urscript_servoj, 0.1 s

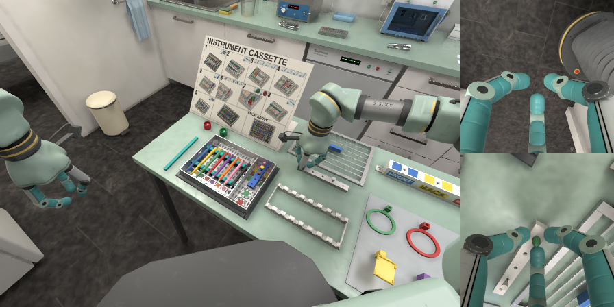R joints 83 57 -97 102 -125 94 -117, 474 -338 26, 0 -1 -100, 70 -71 0, 19, tips 0 -18 147, 15 9 147, -15 9 147. L joints 101 60 -99 120 -119 105 -66, 419 290 144, 0 -1 -100, -4 -100 0, 20, tips 0 18 146, 16 -9 147, -15 -9 147. Torso joints 418. Base. Head -11 49. Camera 103 -16 567, 65 -13 -75, -20 -98 0
servoj([1.4413, 1.0025, -1.6946, 1.7818, -2.1846, 1.6321, -2.0367]) # right
rq_move(221) # right
set_thumb([0.000, -0.018, 0.147]) # right
set_index([0.015, 0.009, 0.147]) # right
set_middle([-0.015, 0.009, 0.147]) # right
servoj([1.7561, 1.0397, -1.7322, 2.0946, -2.0714, 1.8337, -1.1481]) # left
rq_move(220) # left
set_thumb([0.000, 0.018, 0.146]) # left
set_index([0.016, -0.009, 0.147]) # left
set_middle([-0.015, -0.009, 0.147]) # left
set_torso([0.418])
set_base([0.000, 0.000, 0.0000])
set_head([-0.1992, 0.8484])

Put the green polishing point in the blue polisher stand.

servoj([1.4381, 1.0023, -1.6946, 1.7822, -2.1860, 1.6291, -2.0341]) # right
rq_move(218) # left
set_thumb([0.000, 0.019, 0.147]) # left
set_index([0.015, -0.009, 0.146]) # left
set_base([0.000, 0.000, -0.0001])
